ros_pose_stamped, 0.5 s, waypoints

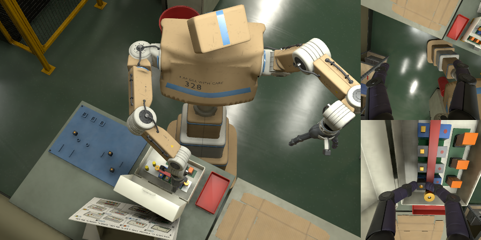R 440 -101 108, -1 0 -100, -91 41 1, 12, tips 0 -14 145, 0 14 145. L 378 375 517, 0 0 -100, 0 -100 0, 126, tips 0 75 146, 0 -74 147. Base. Camera 882 -37 1718, -43 -5 -90, -8 100 -1
right_pose: {position: {x: 0.4396, y: -0.1005, z: 0.1078}, orientation: {x: 0.545, y: -0.839, z: -0.003, w: 0.003}}
right_gripper: {position: 0.0117}
right_thumb: {thumb_x: 0.0000, thumb_y: -0.0138, thumb_z: 0.1446}
right_index: {index_x: 0.0000, index_y: 0.0145, index_z: 0.1454}
left_pose: {position: {x: 0.3782, y: 0.3753, z: 0.5167}, orientation: {x: 1.000, y: 0.000, z: -0.001, w: 0.001}}
left_gripper: {position: 0.1261}
left_thumb: {thumb_x: 0.0000, thumb_y: 0.0745, thumb_z: 0.1460}
left_index: {index_x: 0.0000, index_y: -0.0741, index_z: 0.1465}
base: {forward: 0.0000, left: 0.0000, turn_left: 0.000}

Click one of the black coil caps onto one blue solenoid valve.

right_pose: {position: {x: 0.4341, y: -0.1112, z: 0.1306}, orientation: {x: 0.545, y: -0.839, z: -0.002, w: 0.003}}
right_gripper: {position: 0.0208}
right_thumb: {thumb_x: 0.0000, thumb_y: -0.0185, thumb_z: 0.1447}
right_index: {index_x: 0.0000, index_y: 0.0191, index_z: 0.1458}
left_pose: {position: {x: 0.3785, y: 0.3756, z: 0.5165}, orientation: {x: 1.000, y: 0.000, z: -0.001, w: 0.001}}
